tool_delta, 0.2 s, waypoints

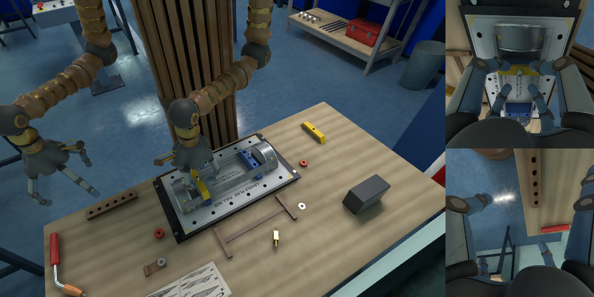R -576 663 463, 0 100 0, -45 0 -89, 149, tips 0 -84 179, 144 0 159, 0 85 179, -146 0 158. L -134 696 495, -1 100 0, -96 -1 27, 63, tips 0 41 179, 40 1 179, 0 -41 179, -41 0 179. Base. Camera 813, -5 75 66, 100 6 0

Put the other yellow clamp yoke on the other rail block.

R500500500500500500501t500500500i503500498m500500500r501500501 L470473479500499500499t500500500i501500500m499499500r500500500 B500500500
